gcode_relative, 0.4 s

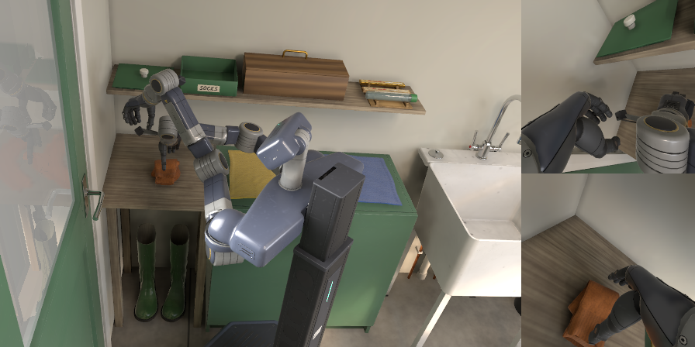R 636 -89 904, -2 3 -100, 66 -75 -3, 96, tips 15 -13 123, 21 104 125, 4 106 125, -12 107 121, -28 101 104. L 610 41 1131, 0 0 -100, -100 0 0, 38, tips 15 -20 124, 21 -73 125, 4 -73 125, -13 -74 122, -28 -75 109. Base. Camera -534 1057 2098, 43 -67 -60, -79 -61 12

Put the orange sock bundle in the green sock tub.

T1 G91 G1 X-1.7 Y1.6 Z-40.8 A-1.4 B-0.7 C2.2 S96.0
T2 G91 G1 X0.3 Y-0.5 Z0.5 A0.0 B0.0 C0.0 S38.0
